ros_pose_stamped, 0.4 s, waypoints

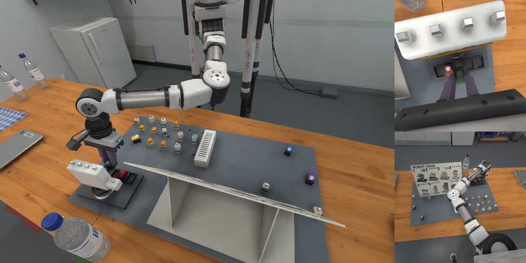R 852 -149 107, 18 -8 -98, 14 -98 10, 21. Base. Camera 1057 318 591, -63 -34 -70, -41 91 -8
pose: {position: {x: 0.8517, y: -0.1486, z: 0.1074}, orientation: {x: 0.992, y: 0.075, z: 0.088, w: 0.046}}
gripper: {position: 0.0210}
base: {forward: 0.0000, left: 0.0000, turn_left: 0.000}

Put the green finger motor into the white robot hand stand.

pose: {position: {x: 0.8529, y: -0.1486, z: 0.0988}, orientation: {x: 0.992, y: 0.075, z: 0.089, w: 0.047}}
gripper: {position: 0.0000}
base: {forward: 0.0000, left: 0.0002, turn_left: 0.000}
